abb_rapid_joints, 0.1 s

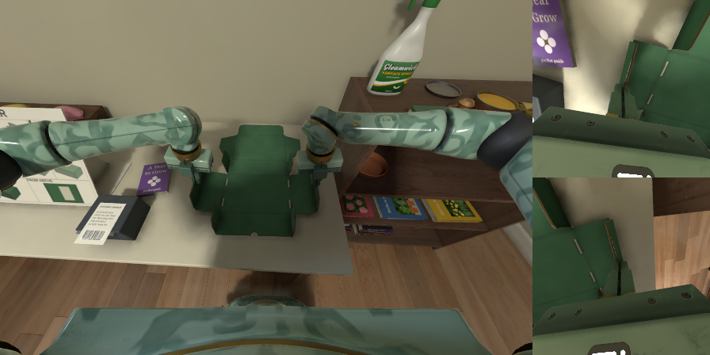R joints 93 32 -100 102 -134 104 42, 471 -153 858, 0 -15 -99, -3 -99 15, 2. L joints 88 42 -94 104 109 -106 -84, 479 219 857, 1 14 -99, -2 -99 -14, 2. Torso joints 288. Base. Head 0 54. Camera 159 0 1314, 58 0 -81, 0 -100 0
T_ROB_R: MoveAbsJ [92.6,31.6,-100.2,102.2,-133.9,103.7,41.6], vmax, fine, tool0;
T_ROB_R: g_MoveTo 2.1;
T_ROB_L: MoveAbsJ [88.1,42.2,-94.2,104.1,108.6,-106.4,-83.8], vmax, fine, tool0;
T_ROB_L: g_MoveTo 2.2;
Set_torso [288.5];
Set_base [0.0,0.0,0.0];
Set_head [0.1,54.3];

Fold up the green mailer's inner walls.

T_ROB_R: MoveAbsJ [96.4,24.8,-102.1,99.2,-133.3,109.7,41.8], vmax, fine, tool0;
T_ROB_R: g_MoveTo 0.0;
T_ROB_L: MoveAbsJ [93.1,36.1,-97.7,103.2,114.2,-112.8,-75.7], vmax, fine, tool0;
T_ROB_L: g_MoveTo 0.0;
Set_base [-0.2,0.0,0.0];
Set_head [0.3,54.3];
